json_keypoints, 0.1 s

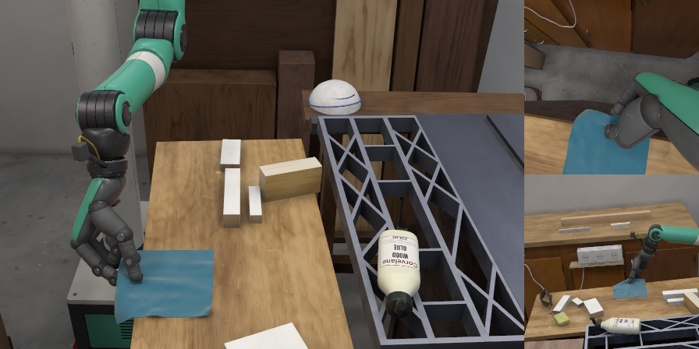R 57 -708 8, 60 -50 -63, -72 1 -69, 0, tips 22 47 152, 25 68 153, 9 56 79. Camera 256 -1467 718, 1 83 -56, 100 0 2
{"arm": {"points": [-14.9, -647.0, 83.3, 63.8, -707.6, 15.2, 49.3, -707.5, 1.3], "thumb": [22.0, 47.4, 151.6], "index": [24.9, 67.5, 153.2], "middle": [8.8, 56.0, 78.7]}}

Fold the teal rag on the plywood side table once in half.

{"arm": {"points": [1.6, -648.7, 105.5, 70.3, -708.0, 26.4, 54.0, -708.1, 14.8], "thumb": [22.2, 49.9, 150.9], "index": [24.9, 65.0, 152.3], "middle": [8.8, 55.6, 79.1]}}
